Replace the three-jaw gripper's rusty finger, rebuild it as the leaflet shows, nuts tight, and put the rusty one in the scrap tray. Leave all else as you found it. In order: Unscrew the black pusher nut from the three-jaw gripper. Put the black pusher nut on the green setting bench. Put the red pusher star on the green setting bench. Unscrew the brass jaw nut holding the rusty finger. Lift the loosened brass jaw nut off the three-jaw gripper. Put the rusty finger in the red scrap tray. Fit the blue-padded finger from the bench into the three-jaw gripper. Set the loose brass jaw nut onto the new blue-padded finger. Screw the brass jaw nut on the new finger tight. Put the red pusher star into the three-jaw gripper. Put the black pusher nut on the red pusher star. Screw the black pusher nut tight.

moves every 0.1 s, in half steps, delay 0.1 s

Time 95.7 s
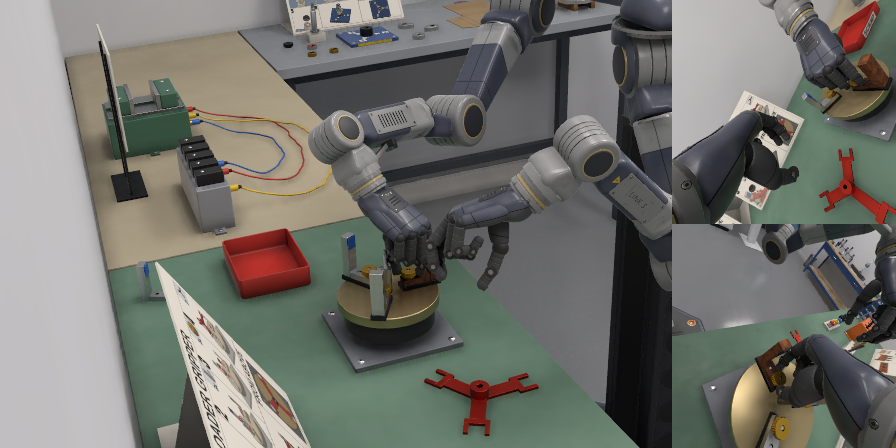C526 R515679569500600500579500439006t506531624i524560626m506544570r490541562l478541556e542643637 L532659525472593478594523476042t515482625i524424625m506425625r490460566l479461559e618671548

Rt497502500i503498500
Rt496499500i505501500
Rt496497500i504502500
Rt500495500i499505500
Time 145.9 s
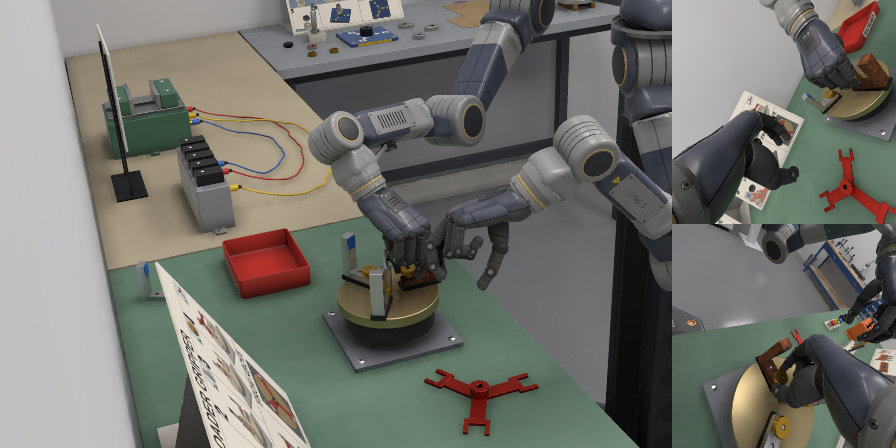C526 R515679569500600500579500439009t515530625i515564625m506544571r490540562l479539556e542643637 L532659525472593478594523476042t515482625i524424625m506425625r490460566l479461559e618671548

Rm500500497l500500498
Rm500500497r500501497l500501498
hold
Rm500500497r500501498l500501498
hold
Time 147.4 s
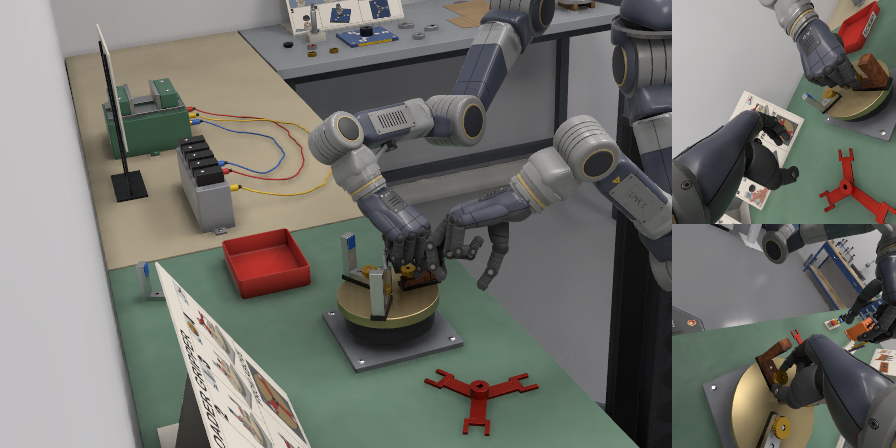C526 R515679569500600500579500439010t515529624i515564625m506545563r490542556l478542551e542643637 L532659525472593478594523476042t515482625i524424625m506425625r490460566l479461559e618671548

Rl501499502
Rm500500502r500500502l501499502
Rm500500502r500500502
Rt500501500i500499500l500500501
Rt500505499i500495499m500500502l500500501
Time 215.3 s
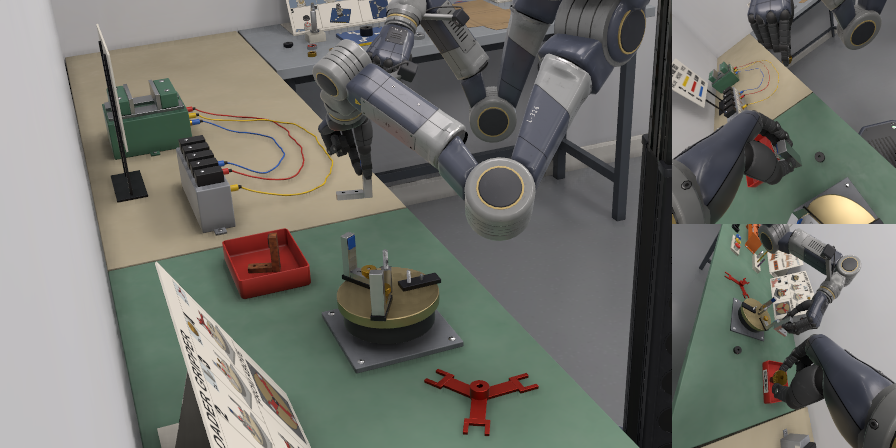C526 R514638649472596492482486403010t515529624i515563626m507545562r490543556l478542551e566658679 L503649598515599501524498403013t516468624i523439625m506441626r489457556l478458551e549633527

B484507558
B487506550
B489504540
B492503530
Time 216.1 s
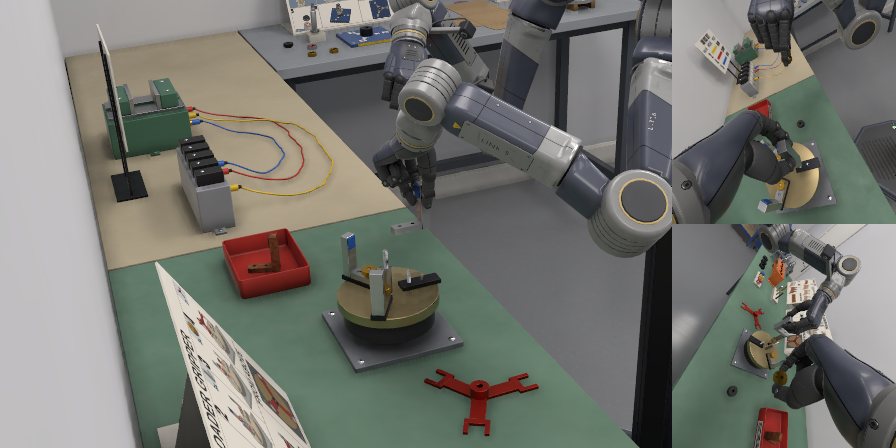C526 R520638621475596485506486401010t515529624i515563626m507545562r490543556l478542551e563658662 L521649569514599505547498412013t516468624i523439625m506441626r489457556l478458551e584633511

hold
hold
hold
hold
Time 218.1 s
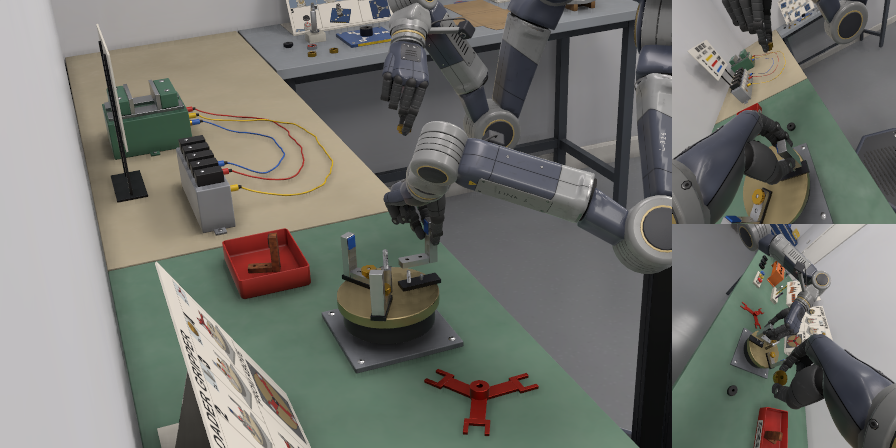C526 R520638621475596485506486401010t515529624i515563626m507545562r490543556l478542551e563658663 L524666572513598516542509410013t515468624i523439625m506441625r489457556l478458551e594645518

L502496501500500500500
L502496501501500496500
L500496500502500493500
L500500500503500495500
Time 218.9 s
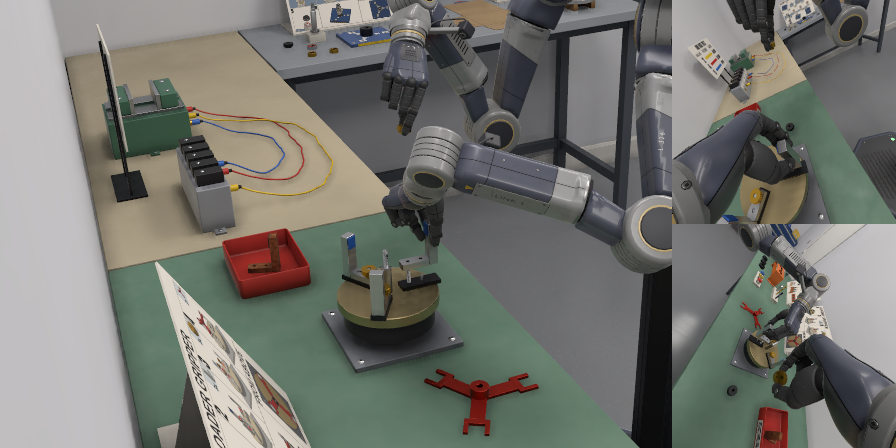C526 R519638621475596485506486401010t515529624i515563626m507545562r490543556l478542551e563658663 L524666572516597517542509410013t515468624i523439625m506441625r489457556l478458551e594645518

L502508501e503498497
L502508499
L502508501
L502508501
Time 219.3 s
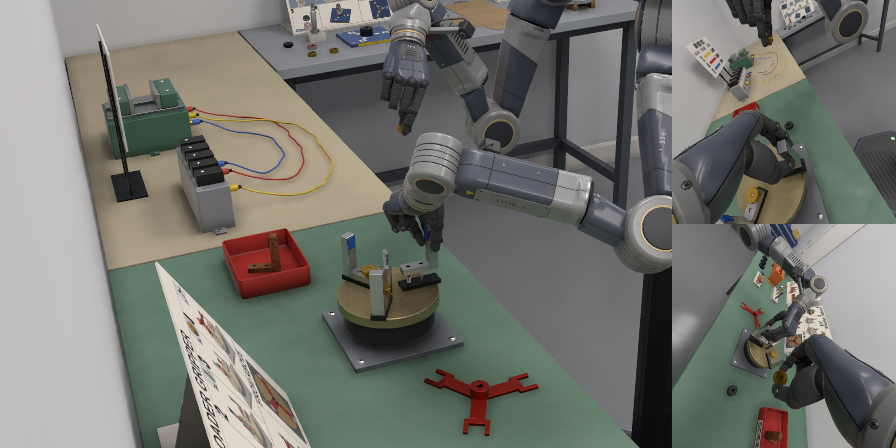C526 R519638621475596485506486401010t515529624i515563626m507545562r490543556l478542551e563658663 L524668572516597517542509410013t515468624i523439625m506441625r489457556l478458551e594645518

L502508501
L501508502
L501506502
L502506501
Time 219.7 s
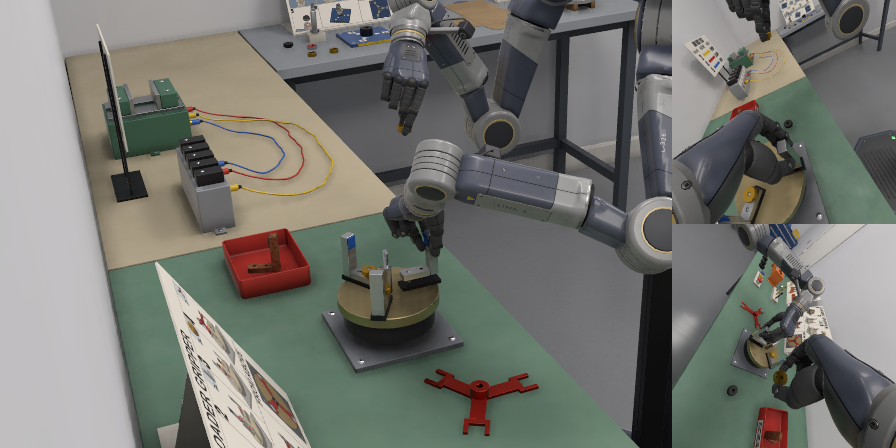C526 R520638621475596485506486401010t515529624i515563626m507545562r490543556l478542551e563658663 L524671572516597517542509410013t515468624i523439625m506441625r489457556l478458551e595646519

L502508501
L502508501
L502506501
L502504501
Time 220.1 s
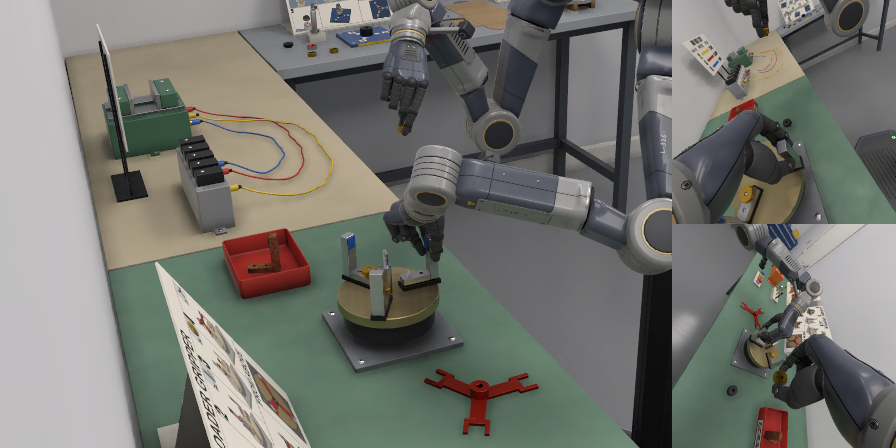C526 R519638621475596485506486401010t515529624i515563626m507545562r490543556l478542551e563658663 L524673572516597517542509410013t515468624i523439625m506441625r489457556l478458551e596646520

hold
hold
L502498501
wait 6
Lt502481493i498513495
Lt501486496i499509497m500507497
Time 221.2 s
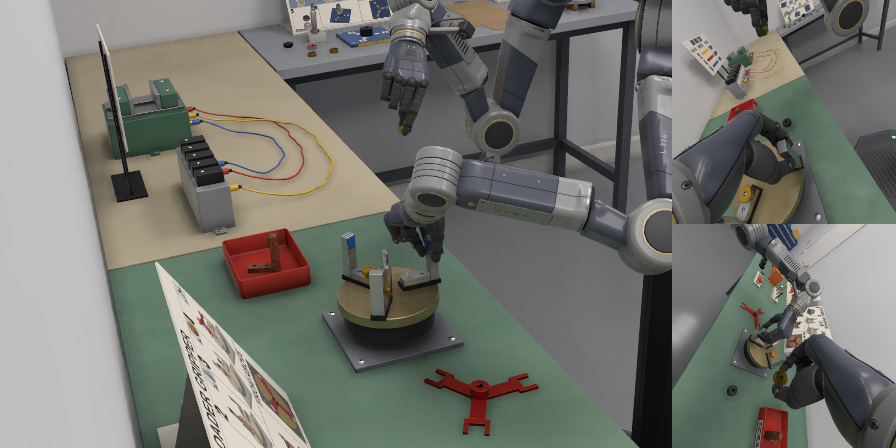C526 R519638621475596485506486401010t515529624i515563626m507545562r490543556l478542551e563658663 L524673572516597517542509410013t515468624i523439625m506441625r489457556l478458551e596647520

Lt500496499i500503499m500502499
Lt500501500i500499500m500499500
Lt500502500i500497500m500497500
Lt500503500i499496500m500496500
Lt500504500i500496500m500494500
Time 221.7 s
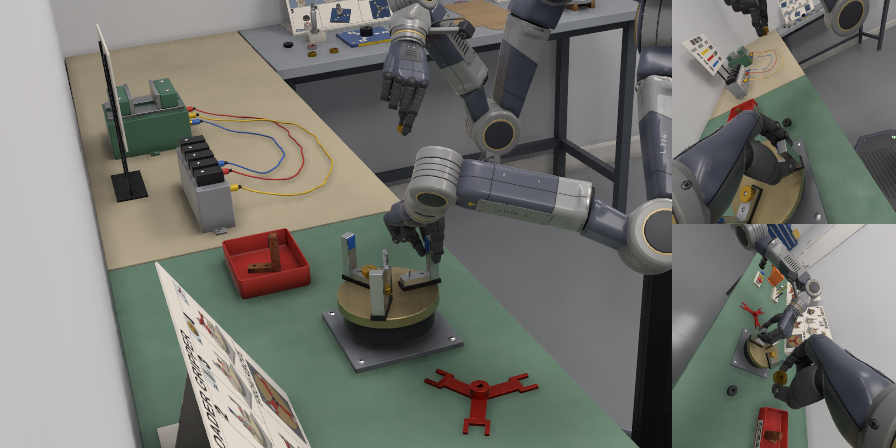C526 R519638621475596485506486401010t515529624i515563626m507545562r490543556l478542551e563658663 L524673572516597517542509410016t515470624i524438626m506440625r489457556l478458551e596647520

Lt500512500i500488500m500486500r500500503l500501501
Lt500510500r500502506l501502505
Lm500492500r500501504l501501504
Li500498500r500502506l501501506
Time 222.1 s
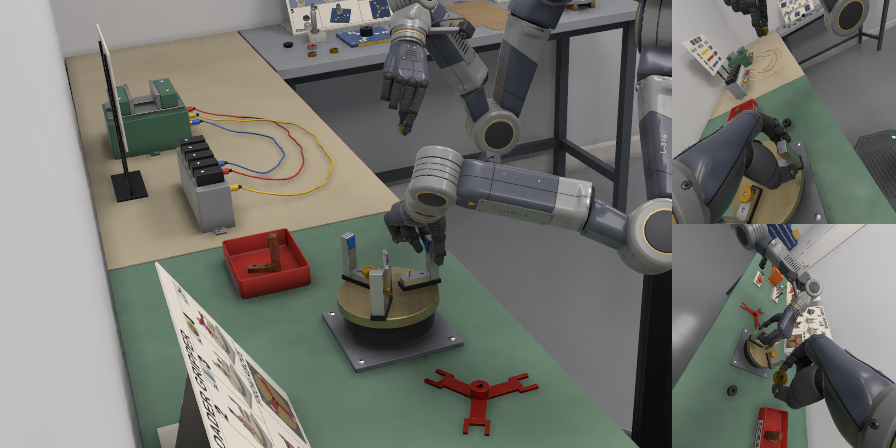C526 R520638621475596485506486401010t515529624i515563626m507545562r490543556l478542551e563658663 L524673572516597517542509410038t515480624i523427625m506427625r490458559l478460552e596647520

hold
Ll500501504
Lr500500502l500500502
hold
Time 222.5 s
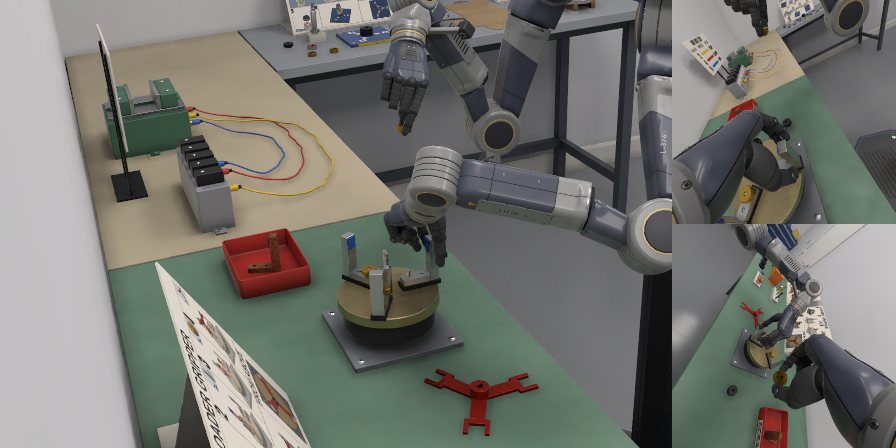C526 R520638621475596485506486401010t515529624i515563626m507545562r490543556l478542551e563658663 L524673572516597517542509410042t514482624i523425625m506425625r490460565l478461559e596647520

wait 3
L502500501
hold
L502500499
hold
hold
L502496501t501501500i500499500m500499500
L502484501t501502500i500498500m500498500
L501468502
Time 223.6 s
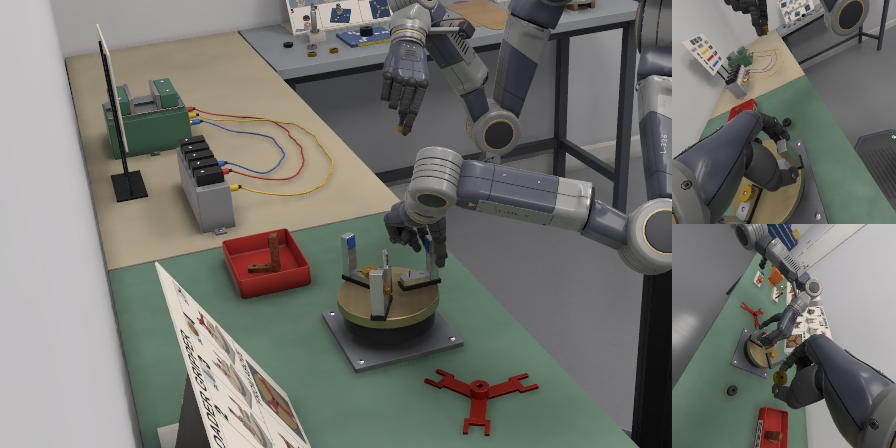C526 R520638621475596485506486401010t515529624i515563626m507545562r490543556l478542551e563658663 L524673572516597517542509410043t515482624i523425625m506425625r490459566l478461559e596647520

L501460502
R502500499 L502456501
R501502483502494499500e490496503 L502458501499498502500
R500506465506488498500e481492506 L504462501498498507500
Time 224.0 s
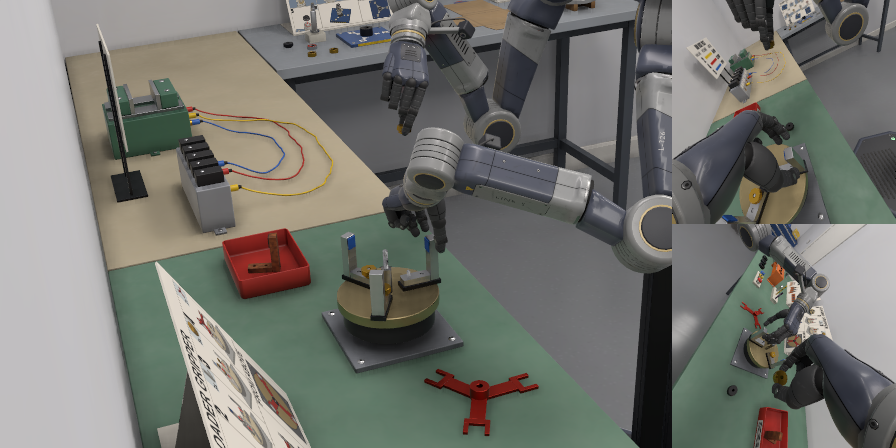C526 R519638621475596485506486401010t515529624i515563626m507545562r490543556l478542551e563658663 L524666572516597517542509410046t515484624i524423625m506423625r490459566l478461559e593644518

R497510449508480498500 L506462494495496512500
R495514435509474495500e462482493 L510464484491494519500
R497516428511470495500e451476498 L514476471489492524500
R496516430511468495500e446470500 L519490459487490527500
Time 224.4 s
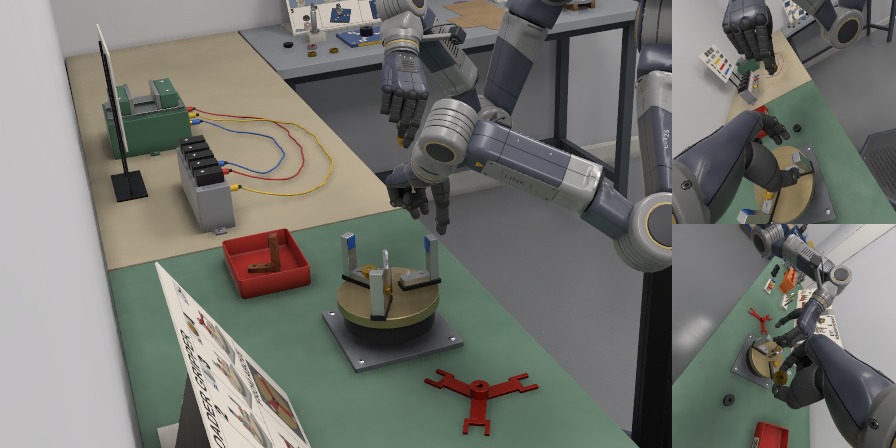C526 R519641610479597487520491402010t515529624i515563626m507545562r490543556l478542551e558655662 L525658570506599513544509411046t515484624i523423625m506423625r490459566l478461559e595643516

R497516434511468495500e448468488 L523506451486490529500
R495516437511468495500 L524518447484488530500
R495518437508466493500 L524528442486486529500e590540556
R495518437508466493500 L525536438486484529500e591542581
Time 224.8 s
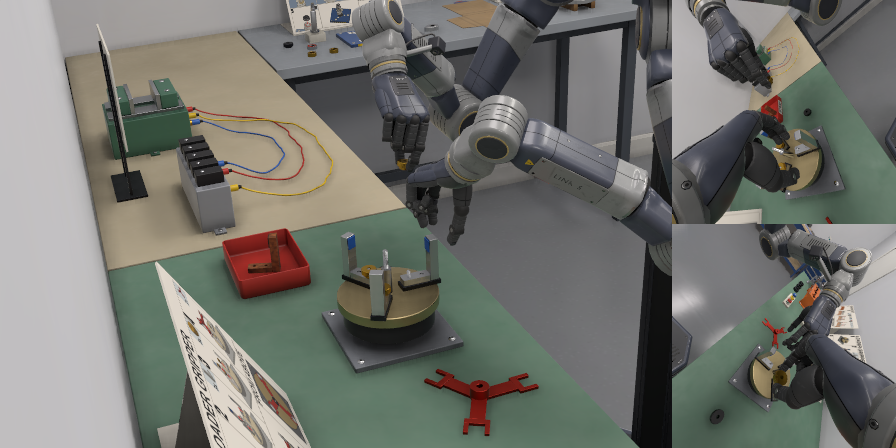C526 R517645595486599493542499409010t515529624i515563626m507545562r490543556l478542551e547648659 L528658559484599503549510414046t515484624i524423625m506423625r490459566l478461559e610650521

R497520440506470494500 L525542436489482524500e572546612
R496520447505472494500 L526546434491482519500e531550650
R496526445504470493500 L524550428491480513500e484542660
R495532441506470492500 L523556424495480504500e453524629
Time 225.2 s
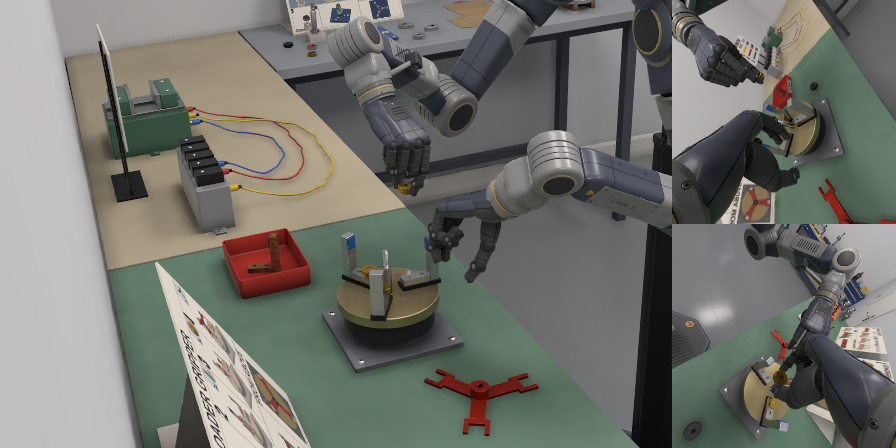C526 R517650582493600496563501422010t515529624i515563626m507545562r490543556l478542551e540641651 L533667544465593492558514420046t515484624i524423625m506423625r490459566l478461559e625660546

R494538447506472494500 L525562423500480494500e469506555
R496544459503478495500 L524562428502482485500e497500489
R501546477501486496500 L520548435503486482500e507498460
R504544493 L514530456502492487500e503496461
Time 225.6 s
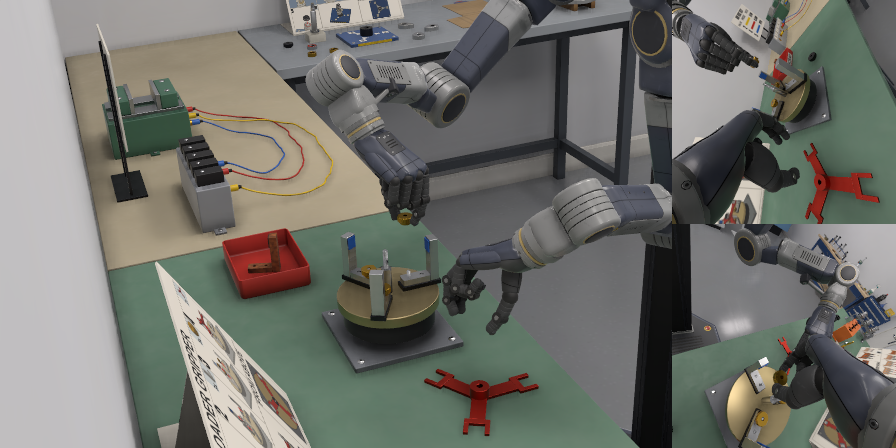C526 R515658571499600500577500437010t515529624i515563625m507545562r490543556l478542551e536632641 L537680528469594486569512429046t515484624i523423625m506423625r490459566l478461559e619663562

R502544501500498500500 L508516477502494491500e501498475
R502546506
R501542504
R501538504
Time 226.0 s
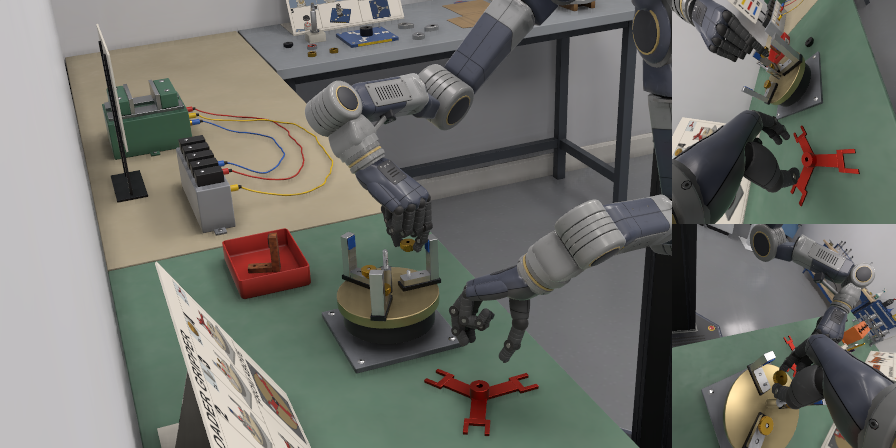C526 R516669569500600500579500439010t515529624i515563626m507545562r490543556l478542551e537634641 L539685521477596487573508432046t515484624i523423625m506423625r490459566l478461559e619663557

R502526501
hold
R501500502499500502500
R501498504
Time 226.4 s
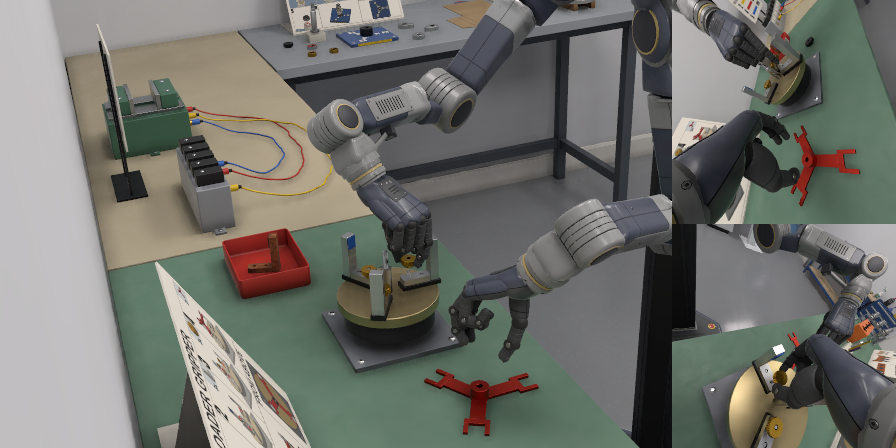C526 R516674569501600500579500439010t515529624i515563626m507545562r490543556l478542551e539635641 L539685521477596486573508432046t515484624i523423625m506423625r490459566l478461559e619663557

hold
hold
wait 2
R501500502
R501504502499500498500
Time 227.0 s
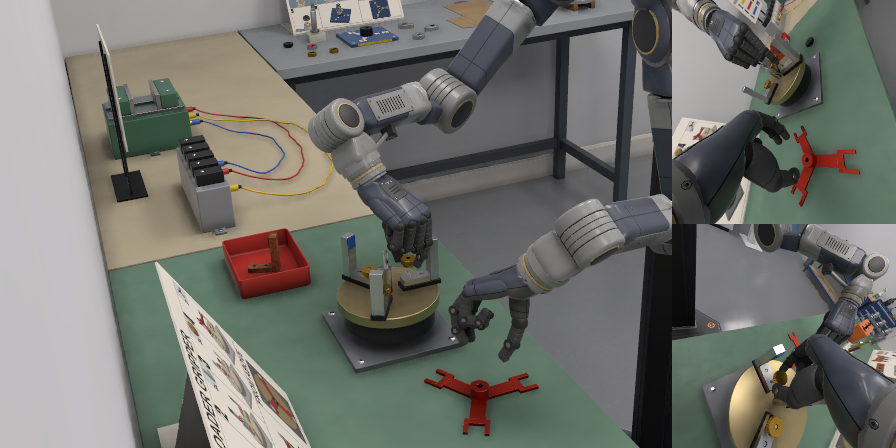C526 R515674569500600500579500439010t515529624i515563625m507545562r490543556l478542551e539636641 L539685521477596486573508432046t515484624i523423625m506423625r490459566l478461559e619663557

R501506502
R501508502
R501508502
R502508501
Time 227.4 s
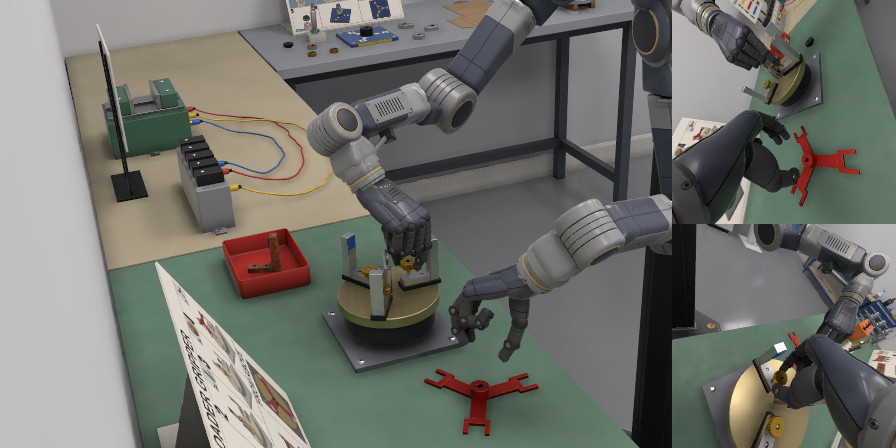C526 R515676569501600500579499439010t515529624i515563626m507545562r490543556l478542551e539635641 L539685521477596486573508432046t515484624i523423625m506423625r490459566l478461559e619663557

R503508503
R501508504
R501508504
R502506501
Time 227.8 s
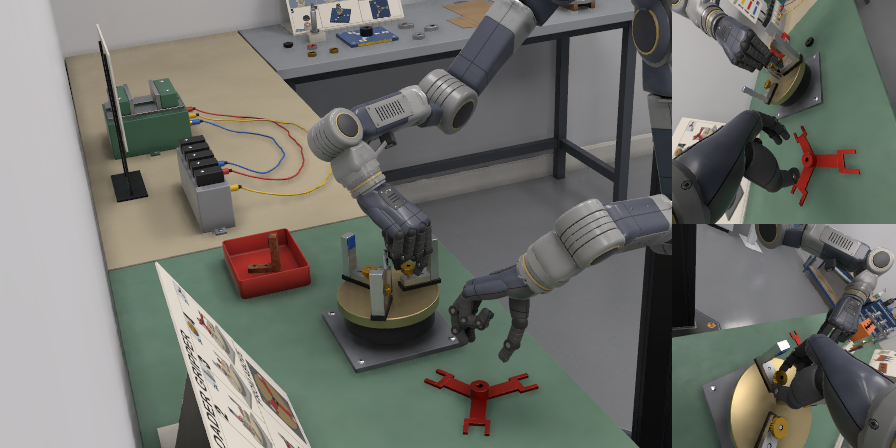C526 R515678569501600500579499439010t515529624i515563625m507545562r490543556l478542551e539636641 L539685521477596486573508432046t515484624i523423625m506423625r490459566l478461559e619663557

R502504501
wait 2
Rt500508498i501493498m500500501r500500501l500500501
Rt500498500i500502500m500500502
Rt499495500i500505500m500500503r500499502l500499502
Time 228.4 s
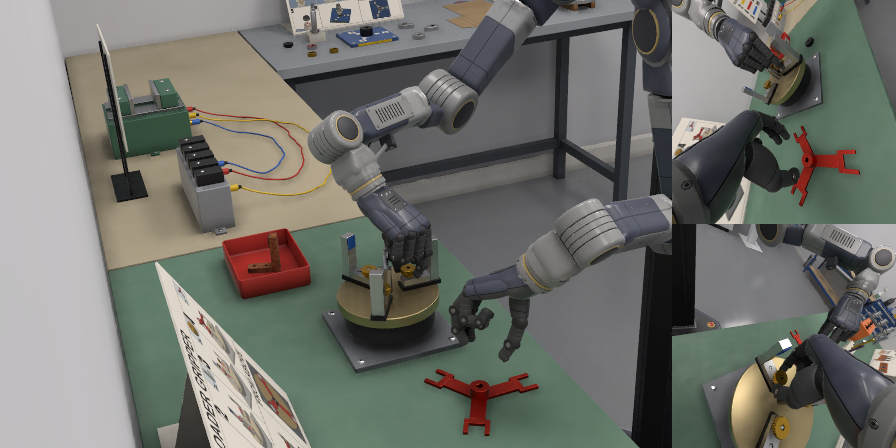C526 R515679569500600500579499439010t515529624i515563625m507545562r490543556l478542551e539636641 L539685521477596486573508432046t515484624i523423625m506423625r490459566l478461559e619663557

Rt495496500i504504500r500499502
Rt490500500i510500500m500500502r500499502l501499502
Rt486505500i513495500m500499502r500500502
Rt488507500i512493500l501500502
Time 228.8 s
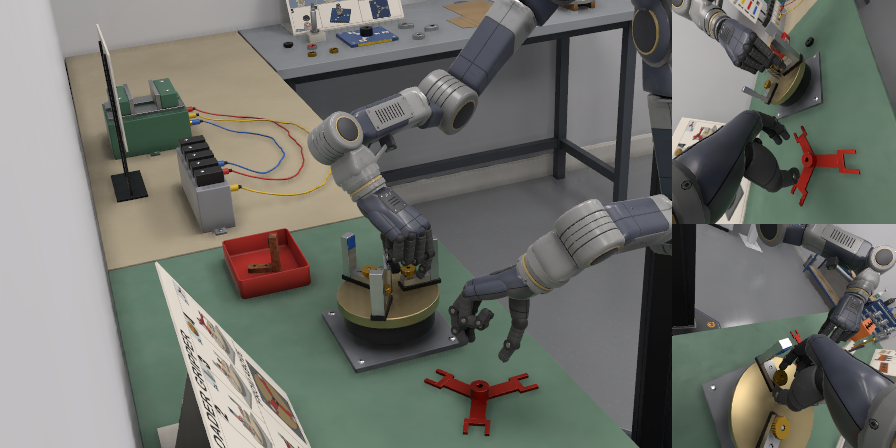C526 R515679569501600500579499439016t510525624i520567625m507545565r490542558l478541553e539636641 L539685521477596486573508432046t515484624i523423625m506423625r490459566l478461559e619663557

Rt495508500i505493500m500500502
Rt503510500i499491499r500500501
Rt507511499i494490498
Rt509507500r500500501
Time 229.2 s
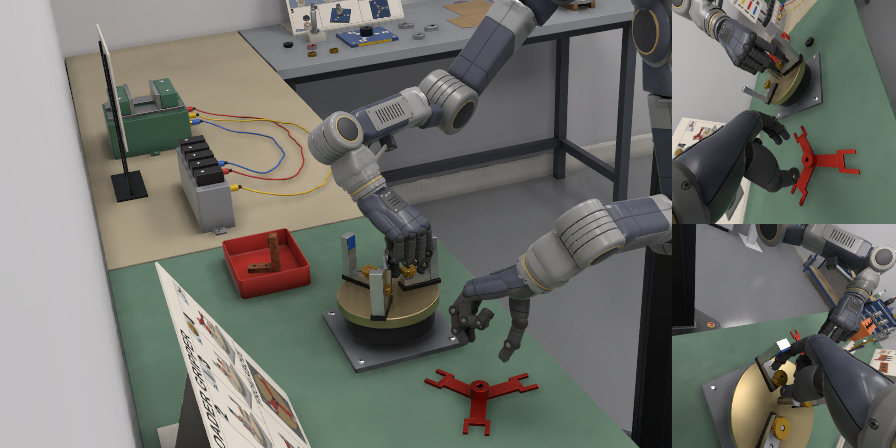C526 R515679569501600500579499439003t501534625i530558625m507544568r490542560l479541555e539636641 L539685521477596486573508432046t515484624i523423625m506423625r490459566l478461559e619663557

Rm500500501
Rt509505499i496493497l500500501
Rt510505499i495494497
Rt511506498i494494497
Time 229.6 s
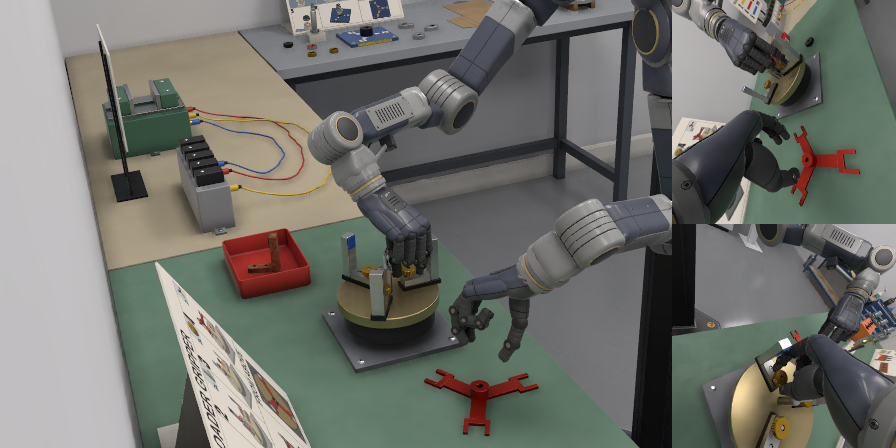C526 R515679569501600500579499439002t503534625i527558626m507544568r490542561l479541555e539636641 L539685521477596486573508432046t515484624i523423625m506423625r490459566l478461559e619663557

Rt511506498i494494497
Rt511508497i494493497
Rt510509497i495492497
Rt509510497i496491497r500499501
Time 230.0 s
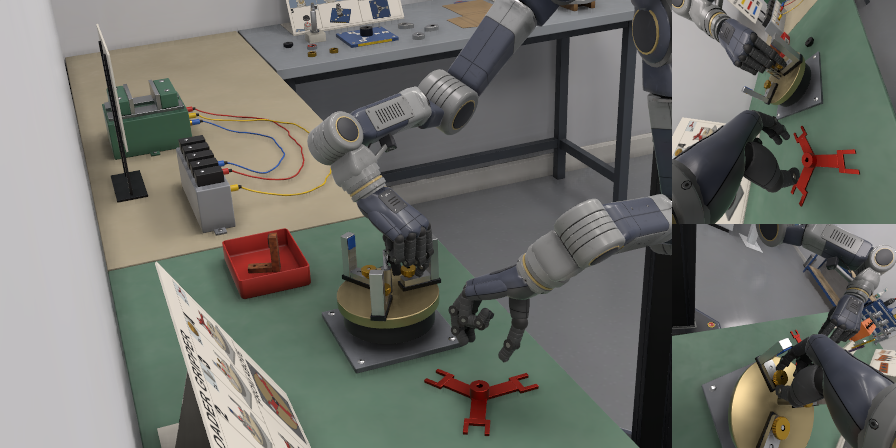C526 R515679569501600500579499439008t509530625i521562626m507544569r490542561l478541556e539636641 L539685521477596486573508432046t515484624i523423625m506423625r490459566l478461559e619663557

Rt504500500i497501500
Rt502498500i498503500
Rt501496500i499505500
Rt498497500i502503500
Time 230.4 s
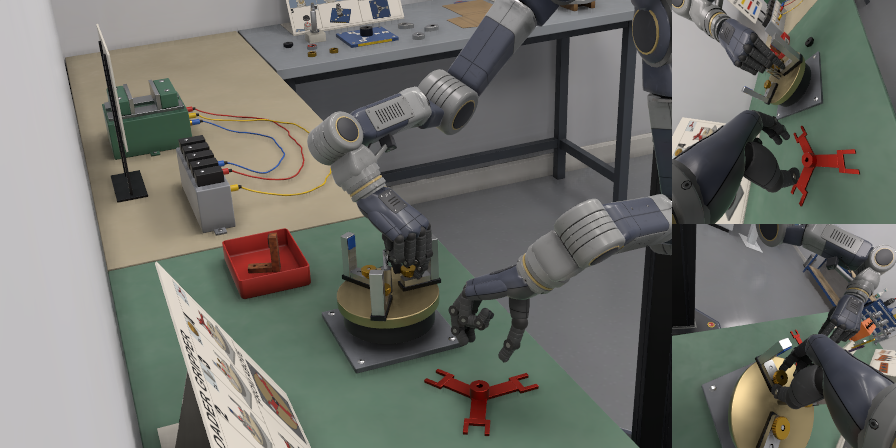C526 R515679569501600500579499439012t515528625i516564626m507544569r490541562l478541556e539636641 L539685521477596486573508432046t515484624i523423625m506423625r490459566l478461559e619663557

Rt492499500i507501500
Rt487503500i513497500
Rt486507500i513494500
Rt492508499i508493499
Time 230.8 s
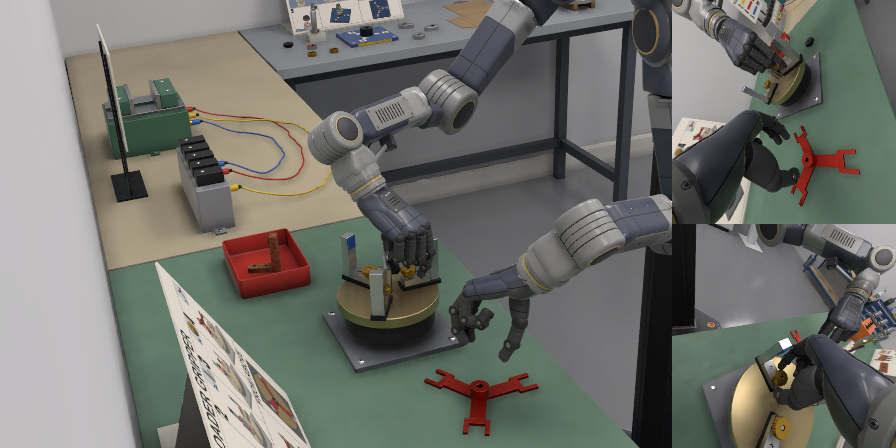C526 R515679569501600500579499439015t507526625i523566626m507544569r490541562l478541556e539636641 L539685521477596486573508432046t515484624i523423625m506423625r490459566l478461559e619663557

Rt500509499i501491499
Rt506510499i496490498
Rt508510499i494490497
Rt508506500i495493498
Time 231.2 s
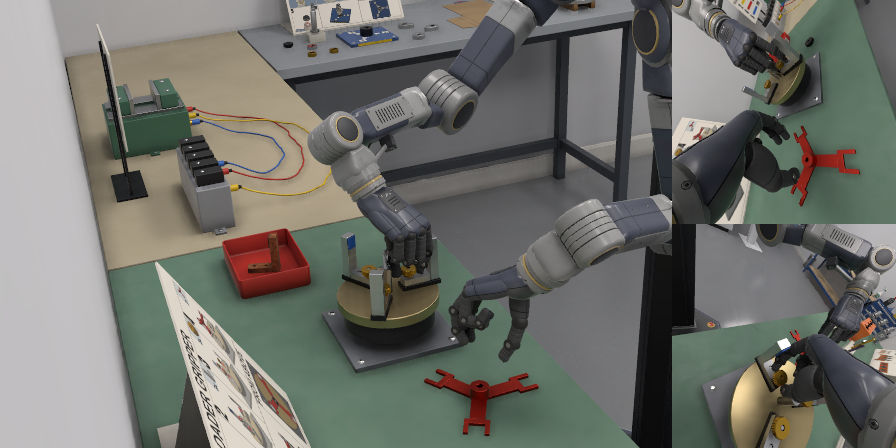C526 R515679569501600500579499439001t501535624i529557625m507544569r490541562l478541556e539636641 L539685521477596486573508432046t515484624i523423625m506423625r490459566l478461559e619663557

Rt508505500i495494498
Rt509505499i495494498
Rt510505498i495494497
Rt510506498i494494497
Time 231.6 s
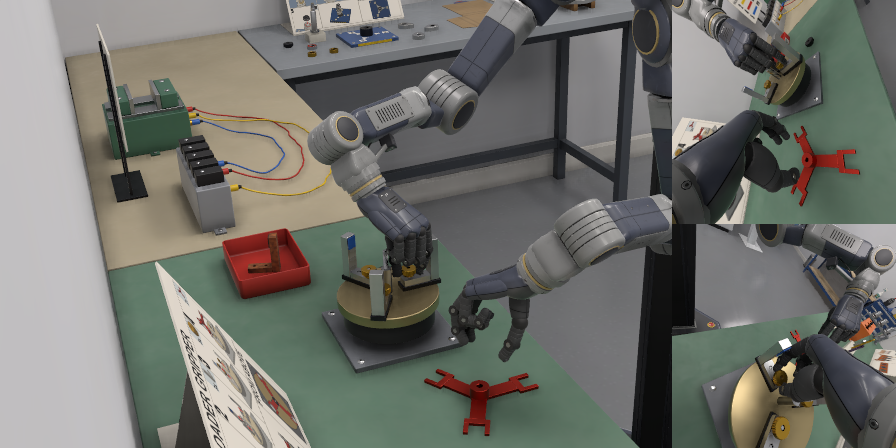C526 R515679569501600500579499439003t504534625i526559626m507544569r490541562l478541556e539636641 L539685521477596486573508432046t515484624i523423625m506423625r490459566l478461559e619663557

Rt511507498i494493497
Rt510508498i494492497
Rt510509497
Ri498491497
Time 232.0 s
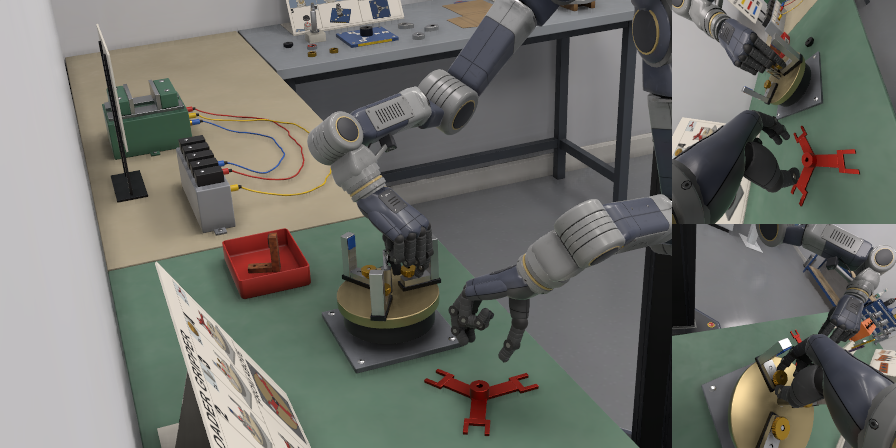C526 R515679569501600500579499439009t510530625i519562626m507544569r490541562l478541556e539636641 L539685521477596486573508432046t515484624i523423625m506423625r490459566l478461559e619663557

Rt503499500i498502500
Rt501496500i499505500
Rt500496500i501505500
Rt495498500i505503500
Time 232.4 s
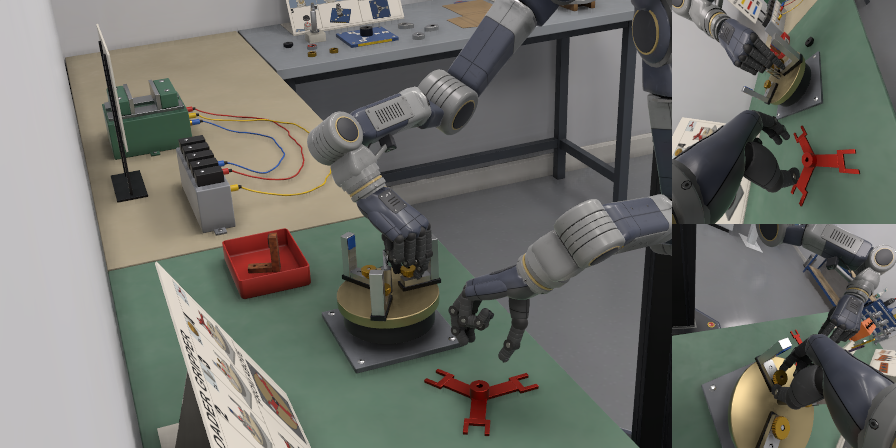C526 R515679569501600500579499439012t514527625i515565626m507544569r490541562l478541556e539636641 L539685521477596486573508432046t515484624i523423625m506423625r490459566l478461559e619663557

Rt489502500i510498500
Rt486506500i513494500
Rt489508500i510492500
Rt497508499i504492499
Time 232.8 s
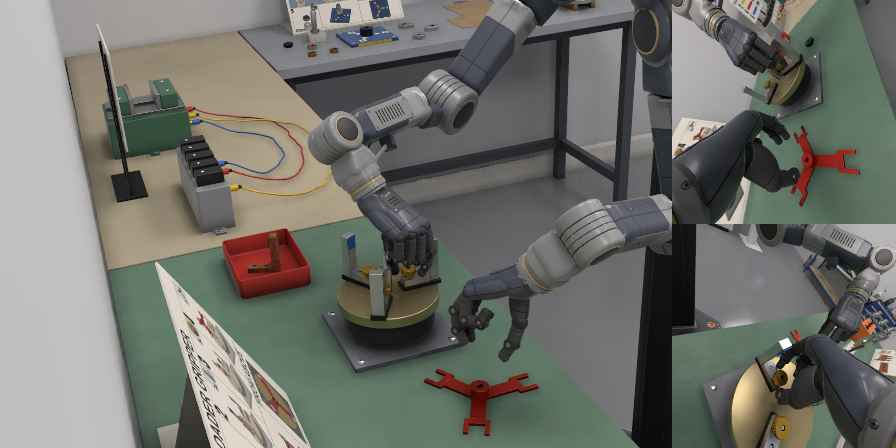C526 R515679569501600500579499439013t504527625i525565626m507544569r490541562l478541556e539636641 L539685521477596486573508432046t515484624i523423625m506423625r490459566l478461559e619663557

Rt504510499i497491498
Rt508510499i495490498
Rt509506500i495493498
hold
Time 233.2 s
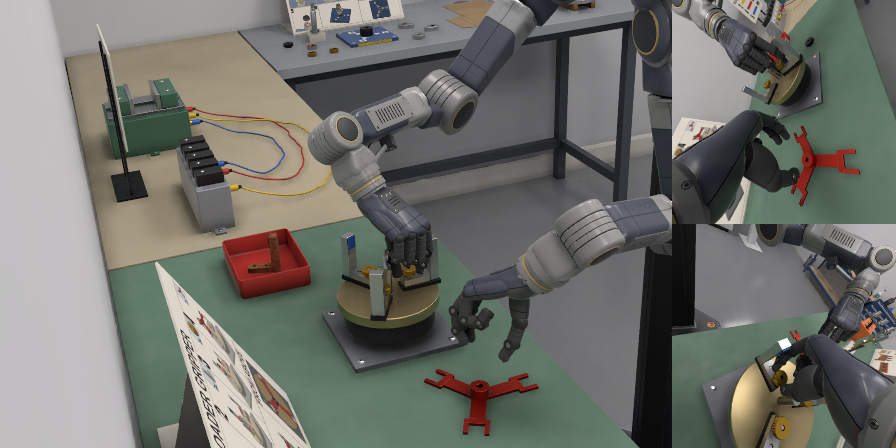C526 R515679569501600500579499439001t501535624i529558625m507544569r490541562l478541556e539636641 L539685521477596486573508432046t515484624i523423625m506423625r490459566l478461559e619663557

Rt509505499i495494497
Rt510506498i495494497
Rt510506498i494494497
Rt511507498i494493497
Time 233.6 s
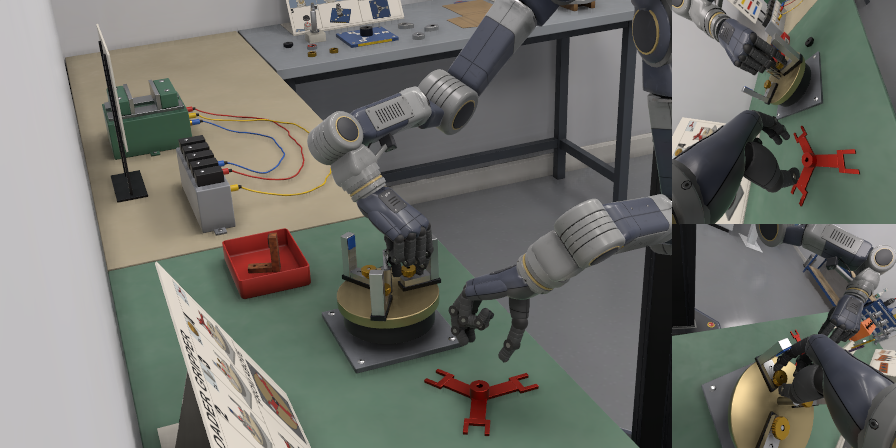C526 R515679569501600500579499439004t504533625i526560626m507544569r490541562l478541556e539636641 L539685521477596486573508432046t515484624i523423625m506423625r490459566l478461559e619663557

Rt510508498i494492497
Rt510509497i495492497
hold
Rt504499500i497501500
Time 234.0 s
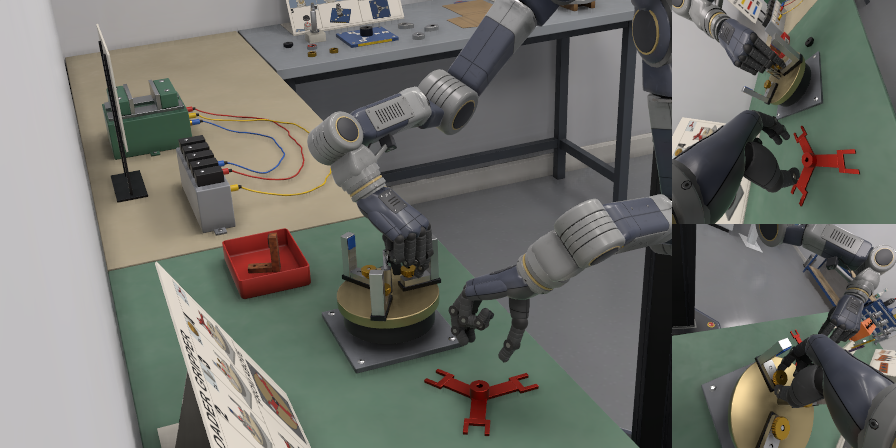C526 R515679569501600500579499439009t510530625i519562626m507544569r490541562l478541556e539636641 L539685521477596486573508432046t515484624i523423625m506423625r490459566l478461559e619663557

Rt502497500i498504500
Rt501496500i499505500
Rt497497500i503503500
Rt491500500i509500500
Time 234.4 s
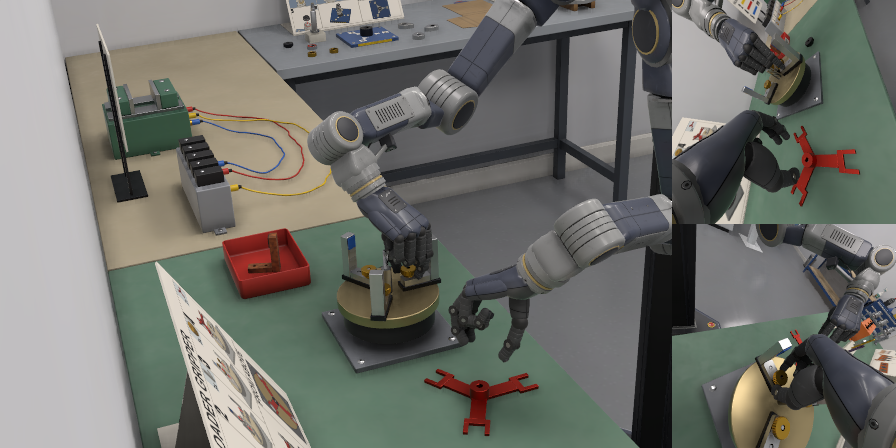C526 R515679569501600500579499439013t514527625i515565626m507544569r490541562l478541556e539636641 L539685521477596486573508432046t515484624i523423625m506423625r490459566l478461559e619663557

Rt487504500i513496500
Rt487507500i513493500
Rt494508500i507493500
Rt501509499i499491498
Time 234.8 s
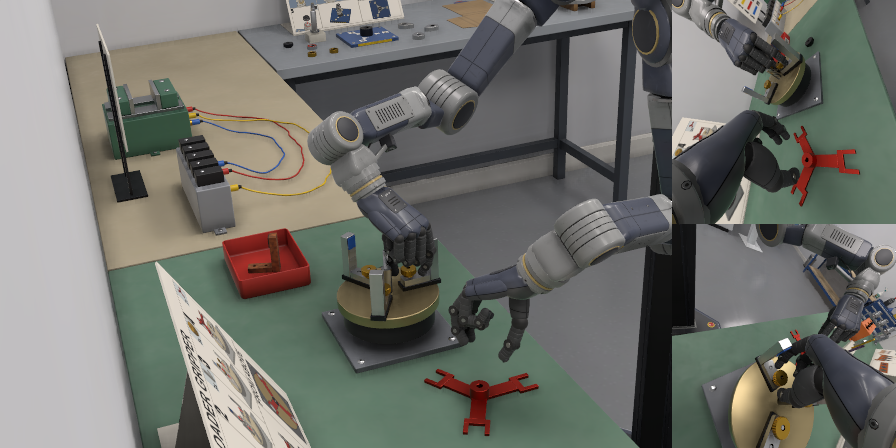C526 R515679569501600500579499439013t504527625i526565626m507544569r490541562l478541556e539636641 L539685521477596486573508432046t515484624i523423625m506423625r490459566l478461559e619663557

Rt506511499i494490498
Rt508510498i494490497
Rt509506500i496493498
Rt509505499i496493497
